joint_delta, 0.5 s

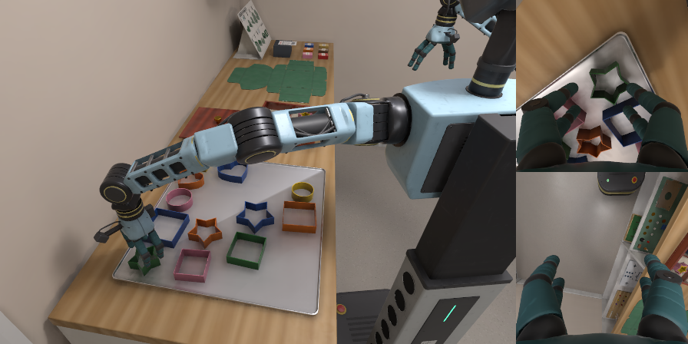R joints 96 30 -68 73 -93 115 133, 540 -179 1161, 0 0 -100, 0 100 0, 112, tips 19 -66 131, 19 66 131, -19 66 131, -19 -66 131. L joints 62 115 -117 46 -40 66 -45, -6 779 921, 1 -1 -100, 77 63 0, 64, tips 19 41 131, 19 -40 131, -19 -40 131, -19 40 131. Torso joints 729. Base. Camera -548 532 1589, 78 -6 -63, -8 -100 0

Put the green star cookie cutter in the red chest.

R500500500501500500500500 L544471438460517490484501t500500500i500500500m500500500 B500500500
